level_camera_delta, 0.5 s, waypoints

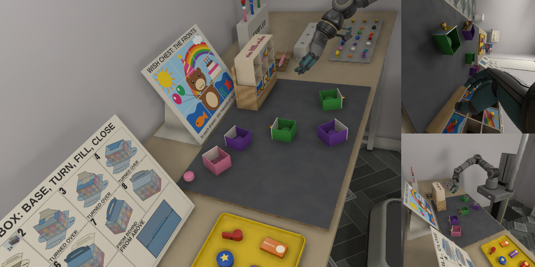R 214 576 1017, -63 74 23, -34 0 -94, 38, tips 13 14 105, 18 65 105, 3 65 105. Base. Camera 677, -12 61 79, 98 19 0

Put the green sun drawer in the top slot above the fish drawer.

R595488420497476488515t500490500i500509500m500510500
